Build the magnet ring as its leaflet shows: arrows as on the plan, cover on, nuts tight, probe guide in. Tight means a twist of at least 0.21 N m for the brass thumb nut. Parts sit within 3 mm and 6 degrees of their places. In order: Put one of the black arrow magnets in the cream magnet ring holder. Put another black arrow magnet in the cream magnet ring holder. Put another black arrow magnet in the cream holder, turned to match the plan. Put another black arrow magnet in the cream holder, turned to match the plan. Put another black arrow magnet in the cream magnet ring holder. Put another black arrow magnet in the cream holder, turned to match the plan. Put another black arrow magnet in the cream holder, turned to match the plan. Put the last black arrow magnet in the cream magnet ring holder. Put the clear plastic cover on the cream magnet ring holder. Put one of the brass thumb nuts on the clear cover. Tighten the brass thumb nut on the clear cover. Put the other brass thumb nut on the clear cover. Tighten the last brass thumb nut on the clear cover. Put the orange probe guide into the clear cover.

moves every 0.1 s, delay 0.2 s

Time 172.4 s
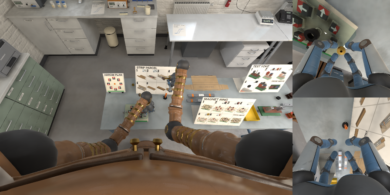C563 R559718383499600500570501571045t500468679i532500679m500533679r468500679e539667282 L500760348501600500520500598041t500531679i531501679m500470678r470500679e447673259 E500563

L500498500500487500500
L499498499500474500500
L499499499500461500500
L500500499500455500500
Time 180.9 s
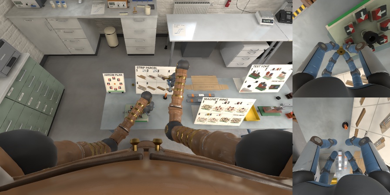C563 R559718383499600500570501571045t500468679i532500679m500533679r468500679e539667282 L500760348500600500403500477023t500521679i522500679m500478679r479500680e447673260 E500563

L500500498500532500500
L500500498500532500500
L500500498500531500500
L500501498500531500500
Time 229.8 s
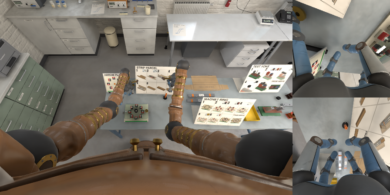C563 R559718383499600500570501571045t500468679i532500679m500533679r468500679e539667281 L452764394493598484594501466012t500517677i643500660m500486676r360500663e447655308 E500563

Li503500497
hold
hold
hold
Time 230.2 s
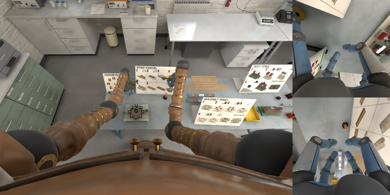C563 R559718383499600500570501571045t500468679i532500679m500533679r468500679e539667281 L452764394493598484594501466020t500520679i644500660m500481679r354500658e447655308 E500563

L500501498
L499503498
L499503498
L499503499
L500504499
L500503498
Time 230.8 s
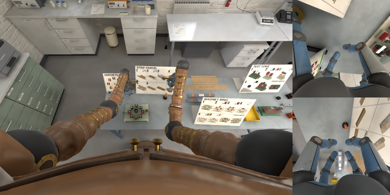C563 R559718383499600500570500571045t500468679i532500679m500533679r468500679e539667281 L451765394493598484594501466020t500520679i644500660m500481679r354500658e447654309 E500563

L500502498
L500501499
L500500499
L500500499
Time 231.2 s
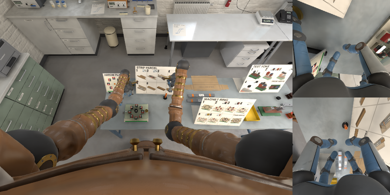C563 R559718383499600500570500571045t500468679i532500679m500533679r468500679e539667281 L451767394493598484594501466020t500520679i644500660m500481679r354500658e447654310 E500563

L500500498
L500500498
L500501498
Li502500498
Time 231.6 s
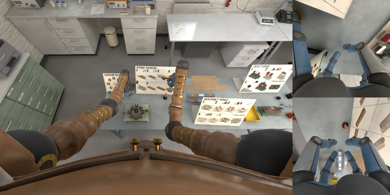C563 R559718383499600500570500571045t500468679i532500679m500533679r468500679e539667281 L451768394493598484594501466020t500520679i644500660m500481679r354500658e447654310 E500563

L500500499i503500497
L500501499
L500501498
L500498498500500500500i504500496
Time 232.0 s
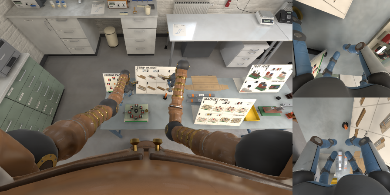C563 R559718383499600500570500571045t500468679i532500679m500533679r468500679e539667281 L451768394494599484594501466020t500520679i644500660m500481679r354500658e447653311 E500563

hold
hold
L500499499i503500497
hold
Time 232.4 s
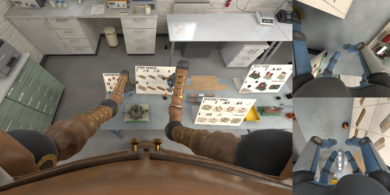C563 R559718383499600500570501571045t500468679i532500679m500533679r468500679e539667281 L451768394494599485594501466020t500520679i644500659m500481679r354500658e447654310 E500563

hold
Li504500496
L499499497499500500500
L498499496i504500495
L497499495499501500500i504500495
L496499493500502501500i504500495
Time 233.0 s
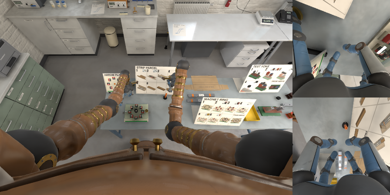C563 R559718383499600500570500571045t500468679i532500679m500533679r468500679e539667281 L451768394494599484594500466020t500520679i644500659m500481679r354500658e447654310 E500563

L495500492500503501500i504500495
L495500492499503500500i504500494
L495499493499503500500i504500494
L496500493500503500500i504500494
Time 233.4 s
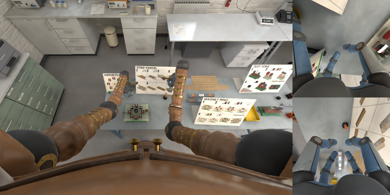C563 R559718383499600500570501571045t500468679i532500679m500533679r468500679e539667281 L449768392493599484593501463020t500520679i645500658m500481679r354500658e446656307 E500563

L496500493500503500500i504501494
L495499493499503500500i503501495
L496499495i506500493
L498500496500501501500i502500498
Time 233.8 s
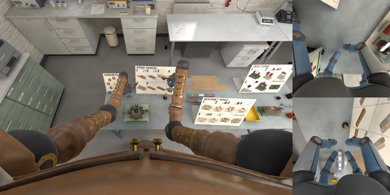C563 R559718383499600500570501571045t500468679i532500679m500533679r468500679e539667281 L447769390493599485591500459020t500520679i646500658m500481679r354500658e445658303 E500563

Li501499499
hold
L500499500
Li504500496
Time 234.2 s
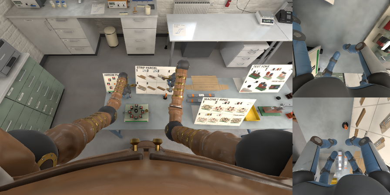C563 R559718383499600500570501571045t500468679i532500679m500533679r468500679e539667281 L446769388492598485590501457020t500520679i644500659m500481679r354500658e445659302 E500563

Li504500496
L500499498
Li503500498
hold
hold
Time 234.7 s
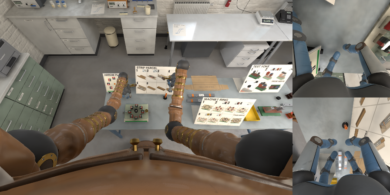C563 R559718383499600500570501571045t500468679i532500679m500533679r468500679e539667281 L446769388492598485590501457020t500520679i643500660m500481679r354500658e445659302 E500563

L500498499
L500497499
L501496499
L502496499500499499500
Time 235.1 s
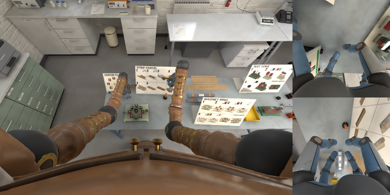C563 R559718383499600500570500571045t500468679i532500679m500533679r468500679e539667281 L446769388492598485590501457020t500520679i646500658m500481679r354500658e445659302 E500563

L502495500
L501495501500499500500
L501496503
L501498504
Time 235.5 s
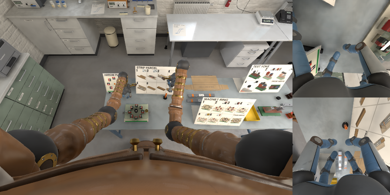C563 R559718383499600500570501571045t500468679i532500679m500533679r468500679e539667281 L447767389493599485591500458020t500520679i646500657m500481679r354500658e445659302 E500563

L502498504500499500500
L502498504
L501499504
L501499504
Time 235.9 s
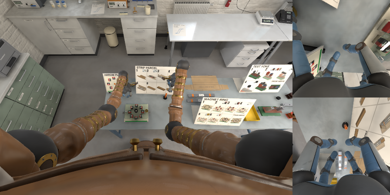C563 R559718383499600500570500571045t500468679i532500679m500533679r468500679e539667281 L447766391493598484591500459020t500520679i646500657m500481679r354500658e445658304 E500563

L501499503500499500500
L502498504
L502498504
L502499504500499500500
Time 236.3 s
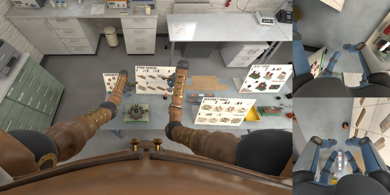C563 R559718383499600500570500571045t500468679i532500679m500533679r468500679e539667281 L448767393493598484592500460020t500520679i646500657m500481679r354500658e446655308 E500563

L501499504
L501498505
L501499504501499499500
L502499504
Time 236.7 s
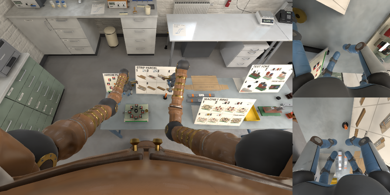C563 R559718383499600500570500571045t500468679i532500679m500533679r468500679e539667281 L449766396493598484592500461020t500520679i646500657m500481679r354500658e446652312 E500563

L502498504
L502499504500499500500
L501501503
L501501503
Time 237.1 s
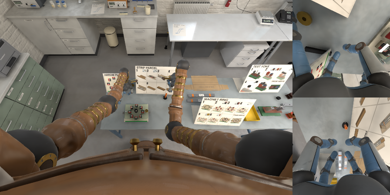C563 R559718383499600500570500571045t500468679i532500679m500533679r468500679e539667281 L450766398494599484592500462020t500520679i646500657m500481679r354500658e446650315 E500563

L501502500
L501502499501499500500
L501503497
L501502497
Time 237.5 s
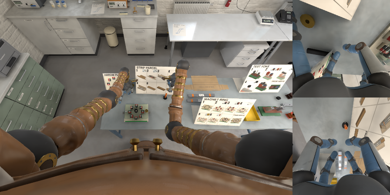C563 R559718383499600500570500571045t500468679i532500679m500533679r468500679e539667281 L450768400494599484593500463020t500520679i646500657m500481679r354500658e447646320 E500563

L501500498500499500500
L501500497
hold
hold
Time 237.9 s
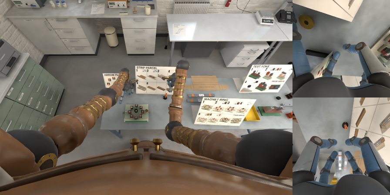C563 R559718383499600500570500571045t500468679i532500679m500533679r468500679e539667281 L451770400494599484593500464020t500520679i646500657m500481679r354500658e447643323 E500563

hold
hold
hold
hold
hold
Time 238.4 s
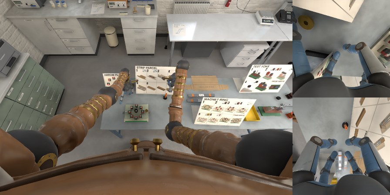C563 R559718382499600500570500571045t500468679i532500679m500533679r468500679e539667281 L451770400494599484593500464020t500520679i646500657m500481679r354500658e447643323 E500563

L499497496
hold
L500497496
hold
hold
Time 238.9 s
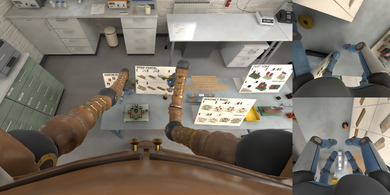C563 R559718382499600500570501571045t500468679i532500679m500533679r468500679e539667281 L450770399494599484593500464020t500520679i646500657m500481679r354500658e447644322 E500563

hold
hold
L499498497
L498498496
L498498494500501500500
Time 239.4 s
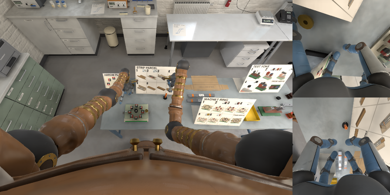C563 R559718383499600500570501571045t500468679i532500679m500533679r468500679e539667281 L450770399494599484593500464020t500520679i646500657m500481679r354500658e447644321 E500563

L498498493
L498498493501501500500
L498498493500501500500
L499498493500501500500
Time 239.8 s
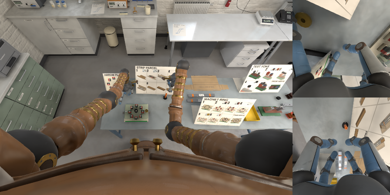C563 R559718383499600500570501571045t500468679i532500679m500533679r468500679e539667281 L450770398494599484593500463020t500520679i646500657m500481679r354500658e447647319 E500563

L498498493500501500500
L498499492500501500500
L498499493500501500500
L498499493500501500500
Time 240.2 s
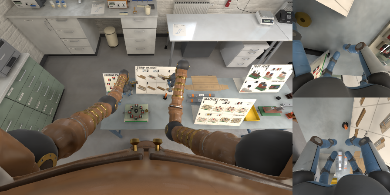C563 R559718383499600500570501571045t500468679i532500679m500533679r468500679e539667281 L449770396494599484592500462020t500520679i646500657m500481679r354500658e446651314 E500563

L497499493500501500500
L497499493500501500500
L498498493500501500500
L498499493500501500500
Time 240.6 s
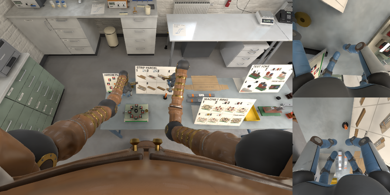C563 R559718383499600500570501571045t500468679i532500679m500533679r468500679e539667281 L448770393494599485592500460020t500520679i646500657m500481679r354500658e445655309 E500563

L498499494500501500500
L498499495500501500500
L498500496
L499500496500501501500
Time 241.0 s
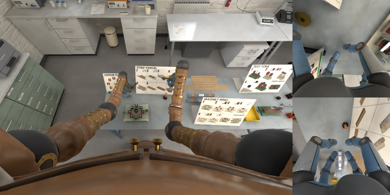C563 R559718383499600500570501571045t500468679i532500679m500533679r468500679e539667281 L447770391494599485591499459020t500520679i646500657m500481679r354500658e445657305 E500563

hold
hold
hold
Li499501501
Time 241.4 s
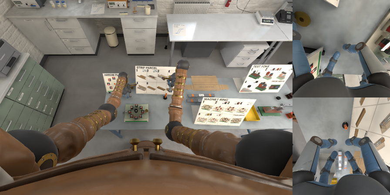C563 R559718383499600500570500571045t500468679i532500679m500533679r468500679e539667281 L447770390493599485591500458020t500520679i647500657m500481679r354500658e445658305 E500563

Li498501502
hold
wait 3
L500500499
hold
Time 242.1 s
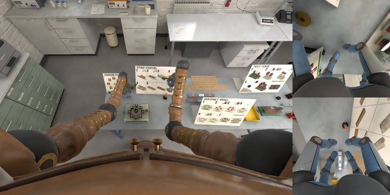C563 R559718383499600500570500571045t500468679i532500679m500533679r468500679e539667281 L447770390493599485591500458020t500520679i646500657m500481679r354500658e445657305 E500563

hold
Li499499501
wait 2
L499500497499501500500
L498499497
L498499496500501500500
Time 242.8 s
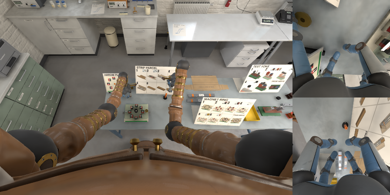C563 R559718383499600500570501571045t500468679i532500679m500533679r468500679e539667281 L447770390493599485591500458020t500520679i646500657m500481679r354500658e445657305 E500563

L498499495500502500500
L497499494500502500500
L497499495i499501500
L498499494500502500500i500501500
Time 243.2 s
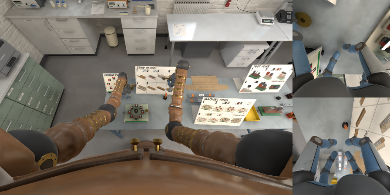C563 R559718383499600500570501571045t500468679i532500679m500533679r468500679e539667281 L446770389493599485589500455020t500520679i646499658m500481679r354500658e444658303 E500563

L498499494
L497499494500502500500
L497499494
L498499493500501500500
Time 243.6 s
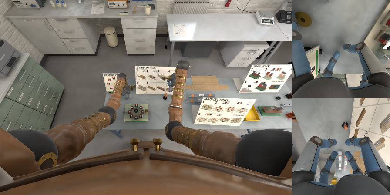C563 R559718383499600500570501571045t500468679i532500679m500533679r468500679e539667281 L445770387493599485589500454020t500520679i646500657m500481679r354500658e444660301 E500563

L498499493500502500500
L497499494
L497499494500501500500
L497499494500502500500
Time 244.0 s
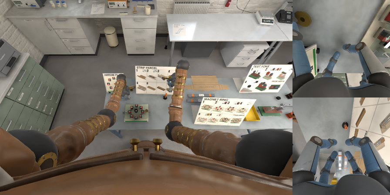C563 R559718383499600500570501571045t500468679i532500679m500533679r468500679e539667281 L443770385492599485587499451020t500520679i646500657m500481679r354500658e443662297 E500563

L497499494
L497499495500502500500
L497499496
L498499496500501501500
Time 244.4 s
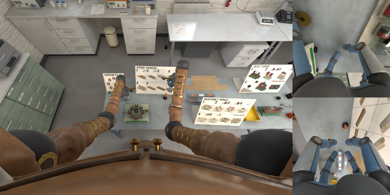C563 R559718383499600500570501571045t500468679i532500679m500533679r468500679e539667281 L442770383492599486586499449020t500520679i646500657m500481679r354500658e442663294 E500563

L499500497500501501500
L499500498500501500500
L499499498
L500499498
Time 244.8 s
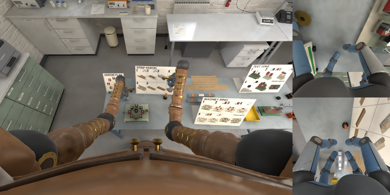C563 R559718383499600500570500571045t500468679i532500679m500533679r468500679e539667281 L441770382491599486585500447020t500520679i646500657m500481679r354500658e442664293 E500563

Li499499501
hold
Li499500500
Li500500499
Li500501500
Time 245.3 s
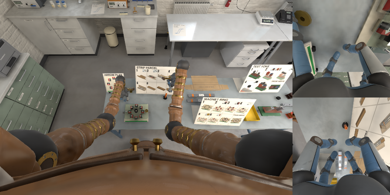C563 R559718383499600500570500571045t500468679i532500679m500533679r468500679e539667281 L441770382492599486585500447020t500520679i646500657m500481679r354500658e442664293 E500563

Li501500500
hold
Li499500501
L499499498500501500500
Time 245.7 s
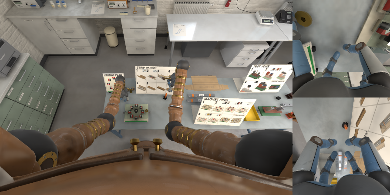C563 R559718383499600500570500571045t500468679i532500679m500533679r468500679e539667281 L441770382491599486585500447020t500520679i647500657m500481679r354500658e442664293 E500563

L498499497
L498499496500502500500i498500501
L498499495i501500499
L497499495500502500500
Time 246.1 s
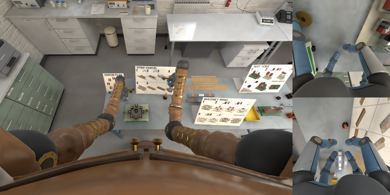C563 R559718383499600500570501571045t500468679i532500679m500533679r468500679e539667281 L440770381491599486584500446020t500520679i645500659m500481679r354500658e442664292 E500563

L497499494500502500500i504500496
L497499494500502500500i504500496
L497500494500502500500i503500497
L497500494500502500500i503500498
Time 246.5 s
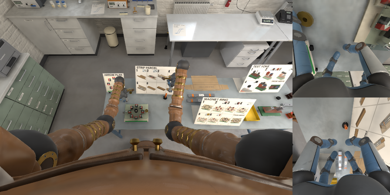C563 R559718383499600500570501571045t500468679i532500679m500533679r468500679e539667281 L439770379491599486583500444020t500520679i643500660m500481679r354500658e441666289 E500563

L497499495i503500497
L497499495500502501500
L497500494
L497500494500502500500
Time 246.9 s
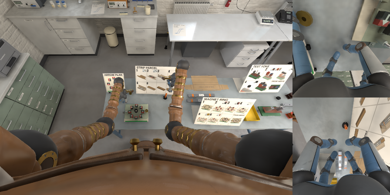C563 R559718383499600500570501571045t500468679i532500679m500533679r468500679e539667281 L438770378491599487581499442020t500520679i645500658m500481679r354500658e441666287 E500563

L497499495500502500500i499500501
L497499495500502500500
L497499495499502500500
L497499495499502500500
